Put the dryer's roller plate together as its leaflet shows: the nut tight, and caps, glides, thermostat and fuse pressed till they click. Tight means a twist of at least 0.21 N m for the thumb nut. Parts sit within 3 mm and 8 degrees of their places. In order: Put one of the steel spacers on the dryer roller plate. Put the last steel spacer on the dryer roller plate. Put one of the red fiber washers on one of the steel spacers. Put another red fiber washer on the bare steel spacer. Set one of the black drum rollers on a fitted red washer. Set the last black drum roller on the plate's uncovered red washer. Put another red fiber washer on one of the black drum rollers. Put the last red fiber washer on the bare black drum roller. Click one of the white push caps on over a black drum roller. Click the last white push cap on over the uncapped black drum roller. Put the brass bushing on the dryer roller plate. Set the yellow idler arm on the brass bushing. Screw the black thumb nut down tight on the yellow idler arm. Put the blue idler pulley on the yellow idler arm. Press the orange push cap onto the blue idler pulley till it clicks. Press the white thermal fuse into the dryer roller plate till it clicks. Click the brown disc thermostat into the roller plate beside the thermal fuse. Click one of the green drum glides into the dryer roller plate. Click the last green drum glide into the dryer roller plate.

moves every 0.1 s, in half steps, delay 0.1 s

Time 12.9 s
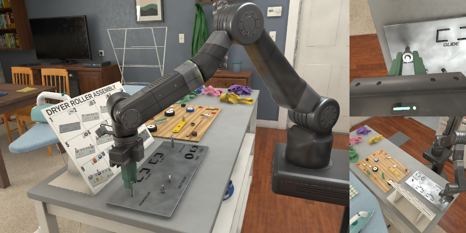C519 R464611417500600500537500593021e542504433

R504508500
R502508502
R502510502
R502510502
R502508500
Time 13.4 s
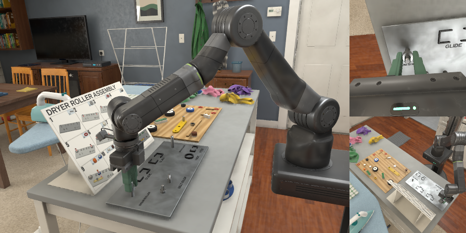C519 R465614417500600500537500593021e541505432

R502508500
R502508500
R502508500
R502508502
R502510502
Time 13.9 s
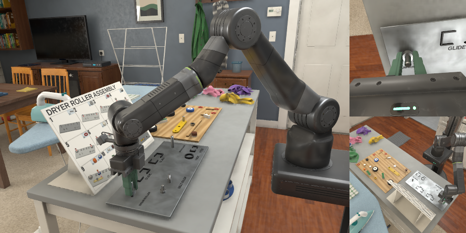C519 R464617417500600500537500593021e540506432

R502510502500500500515
R502504500500500500514
hold
hold
hold
